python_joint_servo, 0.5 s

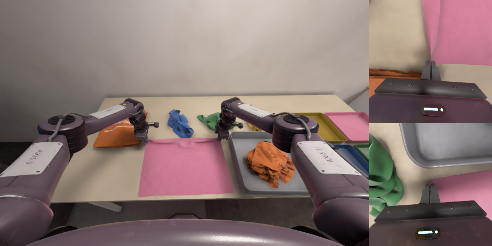R joints 71 19 -102 41 -64 1 24, 594 -223 40, 0 0 -100, -100 0 0, 3. L joints 72 24 -103 47 -64 1 26, 582 240 41, 0 0 -100, -100 0 0, 3. Torso joints 841. Base. Head 0 50. Camera 135 0 752, 64 0 -77, 0 -100 0
right.servo_j([1.242, 0.337, -1.785, 0.721, -1.118, 0.023, 0.421])
right.gripper.move(0.003)
left.servo_j([1.249, 0.416, -1.791, 0.821, -1.115, 0.014, 0.446])
left.gripper.move(0.003)
torso.move(0.841)
base.move(0.000, 0.000, 0.000)
head.move(0.000, 0.874)

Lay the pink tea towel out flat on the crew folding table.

right.servo_j([1.214, 0.261, -1.810, 0.574, -1.094, 0.073, 0.371])
right.gripper.move(0.002)
left.servo_j([1.223, 0.359, -1.807, 0.714, -1.092, 0.045, 0.408])
left.gripper.move(0.001)
base.move(0.000, 0.000, -0.001)
